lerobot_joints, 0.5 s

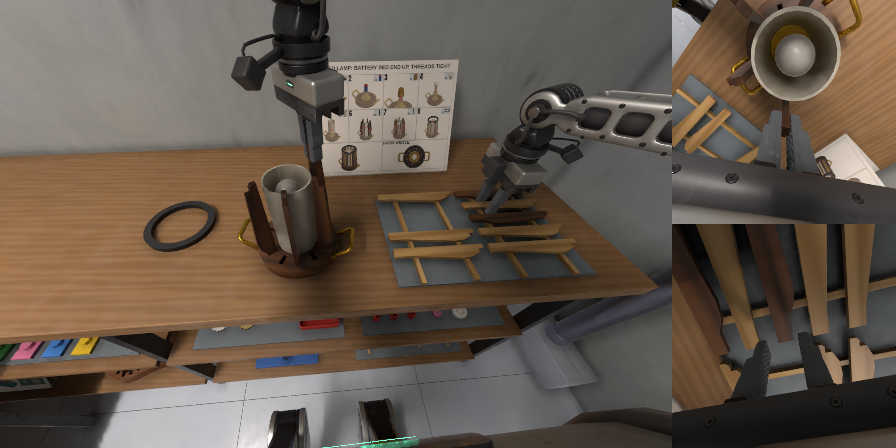R joints 100 62 -110 86 -85 80 -66, 473 -387 72, 0 0 -100, -100 2 0, 31. L joints 125 6 -119 76 -49 78 -1, 469 1 224, 1 -2 -100, 85 53 -1, 7. Torso joints 415. Base. Head -5 48. Camera 119 -7 427, 67 -6 -74, -9 -100 0
{"right_j1.pos": 100.5, "right_j2.pos": 62.3, "right_j3.pos": -109.9, "right_j4.pos": 86.3, "right_j5.pos": -84.6, "right_j6.pos": 79.8, "right_j7.pos": -66.3, "right_grip.pos": 28, "left_j1.pos": 125.4, "left_j2.pos": 5.8, "left_j3.pos": -118.9, "left_j4.pos": 75.8, "left_j5.pos": -48.7, "left_j6.pos": 77.8, "left_j7.pos": -1.3, "left_grip.pos": 7, "t1.pos": 415.3, "forward.pos": 0.0, "left.pos": 0.0, "turn_left.pos": 0.0, "pan.pos": -5.1, "tilt.pos": 47.9}

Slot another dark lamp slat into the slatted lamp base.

{"right_j1.pos": 100.4, "right_j2.pos": 62.3, "right_j3.pos": -109.9, "right_j4.pos": 86.3, "right_j5.pos": -84.6, "right_j6.pos": 79.8, "right_j7.pos": -66.3, "right_grip.pos": 28, "left_j1.pos": 124.7, "left_j2.pos": 5.8, "left_j3.pos": -119.2, "left_j4.pos": 76.2, "left_j5.pos": -49.3, "left_j6.pos": 76.9, "left_j7.pos": -1.0, "left_grip.pos": 0, "t1.pos": 415.3, "forward.pos": 0.1, "left.pos": 0.0, "turn_left.pos": 0.0, "pan.pos": -5.0, "tilt.pos": 47.9}
